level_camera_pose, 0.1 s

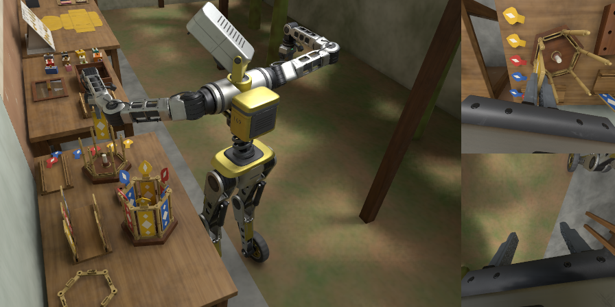R 346 870 1845, 0 100 0, -62 0 -79, 77. L -567 963 1423, 0 100 0, 21 0 -98, 5. Base. Camera 1233, 3 63 77, 100 -5 0
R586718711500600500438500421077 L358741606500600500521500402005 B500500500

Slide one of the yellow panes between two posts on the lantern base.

L358751606500600500521500402000
